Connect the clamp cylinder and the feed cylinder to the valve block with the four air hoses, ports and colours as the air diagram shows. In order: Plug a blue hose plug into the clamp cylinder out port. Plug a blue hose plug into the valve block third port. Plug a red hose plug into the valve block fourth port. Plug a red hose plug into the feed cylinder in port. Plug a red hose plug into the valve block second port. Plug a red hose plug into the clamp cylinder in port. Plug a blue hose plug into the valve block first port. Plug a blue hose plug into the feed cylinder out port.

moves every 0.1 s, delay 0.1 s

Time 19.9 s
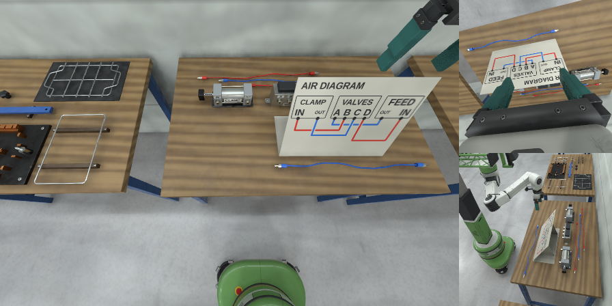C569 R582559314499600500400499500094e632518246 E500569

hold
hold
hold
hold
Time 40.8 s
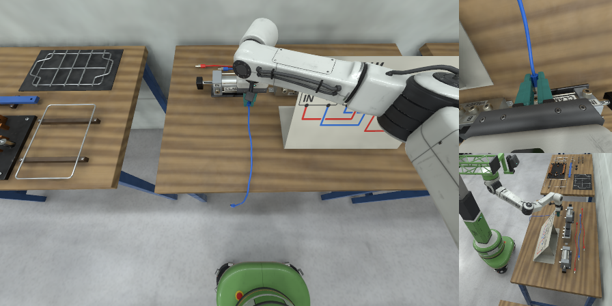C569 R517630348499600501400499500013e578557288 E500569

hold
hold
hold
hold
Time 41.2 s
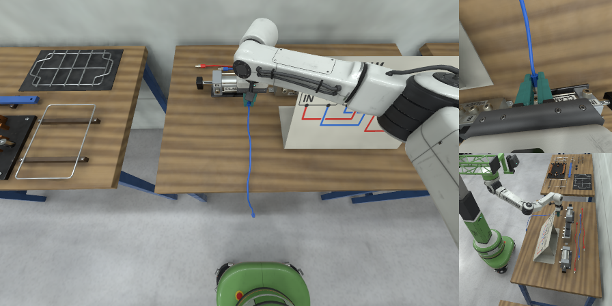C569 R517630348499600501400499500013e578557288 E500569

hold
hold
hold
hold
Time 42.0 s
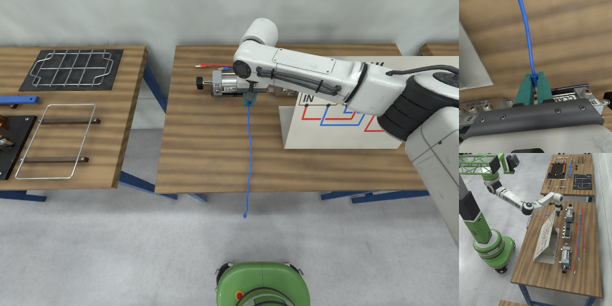C569 R517630348499600501400499500013e578557288 E500569

hold
hold
hold
hold
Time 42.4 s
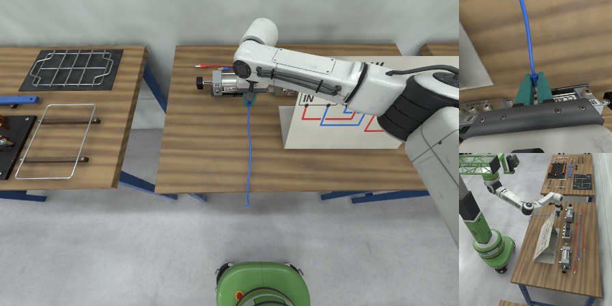C569 R517630348499600501400499500013e578557288 E500569

hold
hold
hold
hold
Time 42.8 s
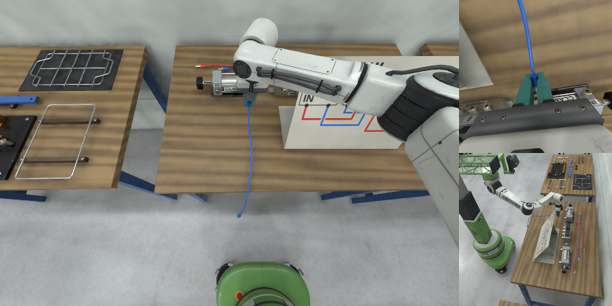C569 R517630348499600501400499500013e578557288 E500569

hold
hold
hold
hold
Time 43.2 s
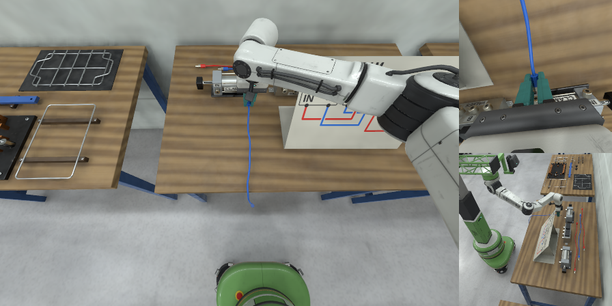C569 R517630348499600501400499500013e578557288 E500569

hold
hold
hold
hold
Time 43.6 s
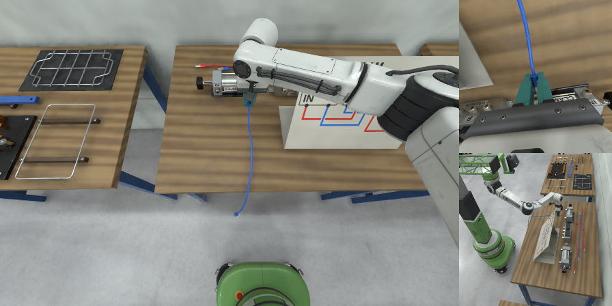C569 R517630348499600501400499500013e578557288 E500569

hold
hold
hold
hold
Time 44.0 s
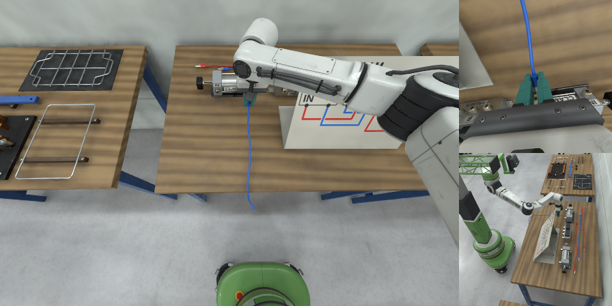C569 R517630348499600501400499500013e578557288 E500569

hold
hold
hold
hold
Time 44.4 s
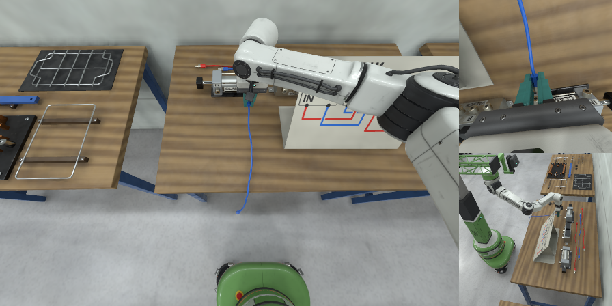C569 R517630348499600501400499500013e578557288 E500569

hold
hold
hold
hold
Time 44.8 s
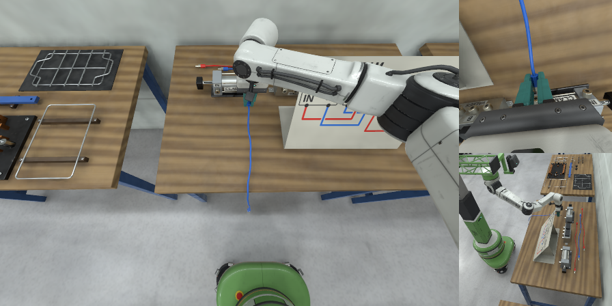C569 R517630348499600501400499500013e578557288 E500569

hold
hold
hold
hold
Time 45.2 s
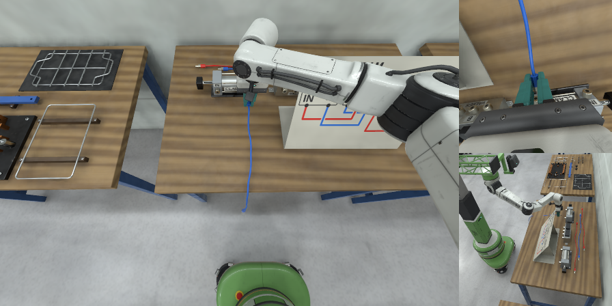C569 R517630348499600501400499500013e578557288 E500569

hold
hold
hold
hold
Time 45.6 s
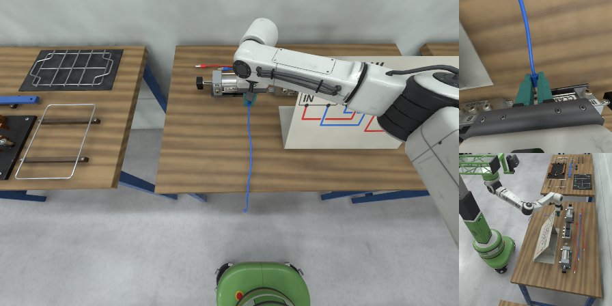C569 R517630348499600501400499500013e578557288 E500569

hold
hold
hold
hold
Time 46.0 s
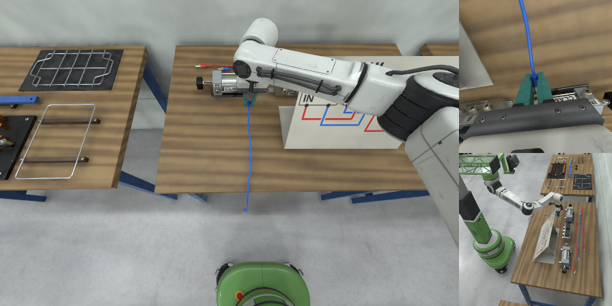C569 R517630348499600501400499500013e578557288 E500569

hold
hold
hold
hold
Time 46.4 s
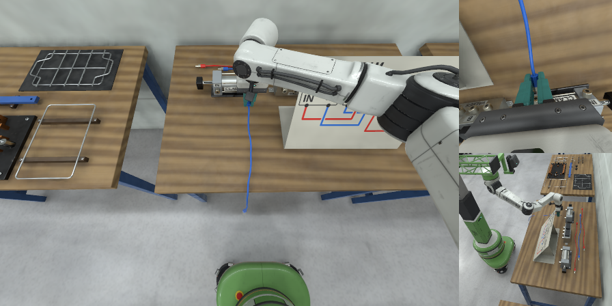C569 R517630348499600501400499500013e578557288 E500569

hold
hold
hold
R501501500
